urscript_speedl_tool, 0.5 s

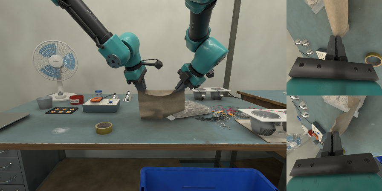R 164 117 639, -39 74 55, 47 67 -57, 2. L -8 116 643, 28 87 41, -34 49 -80, 2. Camera 277, 0 23 97, 100 -1 0

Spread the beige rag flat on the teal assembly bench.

speedl(in_tool([-0.036, 0.060, 0.000, -0.04, -0.04, -0.02]), a=5) # right
rq_move(255) # right
speedl(in_tool([0.021, 0.067, 0.011, 0.02, -0.02, 0.00]), a=5) # left
rq_move(250) # left
